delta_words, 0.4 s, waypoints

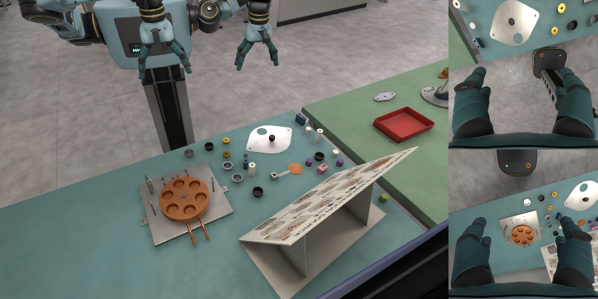R -180 349 659, 0 100 0, 98 0 18, 112, tips 19 -66 131, 19 66 131, -19 66 131, -19 -66 131. L 99 422 824, 0 100 0, -98 0 -18, 112, tips 19 66 131, 19 -66 131, -19 -66 131, -19 66 131. Base. Camera 1555, -2 72 69, 100 3 0

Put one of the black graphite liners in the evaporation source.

R right 3 down 1 near 1 tipaway 0 L right 3 down 2 near 1 tipaway 0 B525560453
